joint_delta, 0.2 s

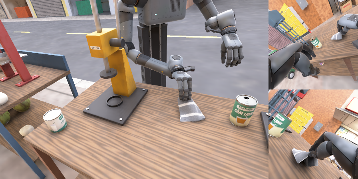R joints 2 15 -39 86 -70 -55 96, 583 -135 73, 62 -21 -76, 71 -25 65, 0, tips 15 38 125, 24 51 125, 6 51 126, -13 48 121. L joints 6 39 -32 128 15 -67 32, 509 129 154, 12 -5 -99, -93 33 -13, 40, tips 17 -18 124, 26 -75 125, 6 -75 125, -15 -75 121. Torso joints 628. Camera 1048 -492 502, -81 20 -55, 30 95 -10

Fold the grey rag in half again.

R473501478492463488541500t507540479i498477489m500486493r500500500 L500500500500500500500499t500500500i500500500m500499500r499499500
